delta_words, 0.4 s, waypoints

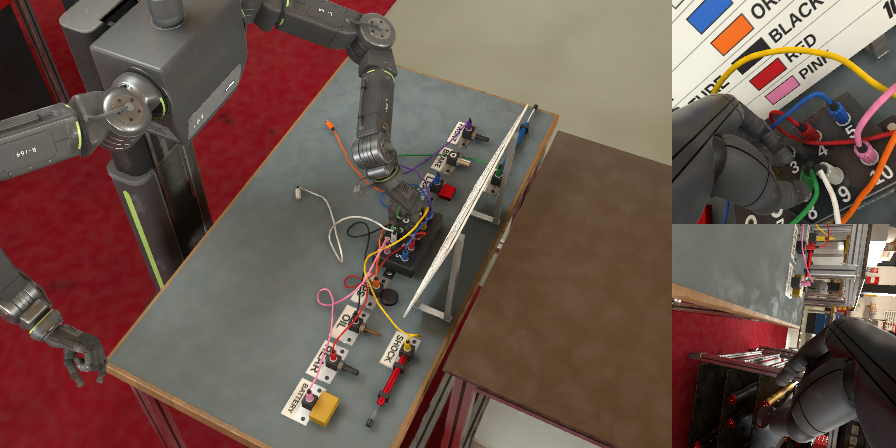R -505 1260 645, 14 71 -69, 98 0 19, 12, tips 13 22 105, 13 57 105, 6 36 62, -8 34 56, -18 33 50. L 108 1302 1042, -11 99 -1, -92 -10 38, 10, tips 12 -24 105, 13 -55 105, 6 -37 63, -8 -34 56, -18 -33 50. Base. Camera 1381, -2 78 63, 100 3 0

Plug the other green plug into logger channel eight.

R right 0 open 1i500500500m500500500r500500499l500500500 L right 1 down 11 away 7 close 2t500500500i500502500m500500500r500500499l500500499 B500500500
